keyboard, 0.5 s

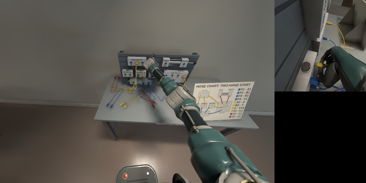R 171 531 646, -9 88 46, 97 18 -16, 1, tips 14 35 105, 18 57 108, 6 45 63, -10 43 56, -22 42 51. Base. Head -5 48. Camera 1450, 0 74 67, 100 0 0

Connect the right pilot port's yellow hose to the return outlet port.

> s1 z9 thumb -3 -23 11 index -5 25 11 middle 0 -1 9 ring 1 -2 11 little 0 -2 7
